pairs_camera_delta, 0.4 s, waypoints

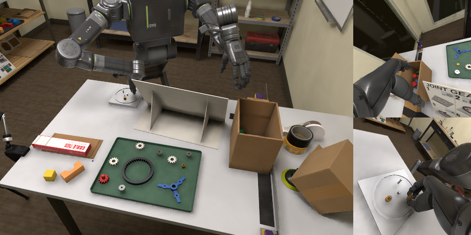R -238 -148 1382, -2 74 67, -31 -64 70, 5, tips 15 38 124, 24 59 126, 6 57 124, -10 43 56, -22 42 51. L 200 -149 940, -2 74 68, -38 -63 68, 96, tips 15 12 123, 21 -106 124, 4 -106 125, -13 -107 122, -28 -104 102. Base. Camera 871, 2 -74 -67

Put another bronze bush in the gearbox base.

R: position x=-1 y=+8 z=+7 rotation rx=+0.5 ry=+0.1 rz=+0.2 grip=-5 thumb thumb_x=+2 thumb_y=+13 thumb_z=-5 index index_x=-1 index_y=-7 index_z=-2 middle middle_x=+0 middle_y=-5 middle_z=-2 ring ring_x=+0 ring_y=+0 ring_z=+0 little little_x=+0 little_y=-1 little_z=+0 | L: position x=-1 y=-1 z=+0 rotation rx=+0.0 ry=+0.1 rz=-0.1 | base forward=+0 left=+0 turn_left=+0.0
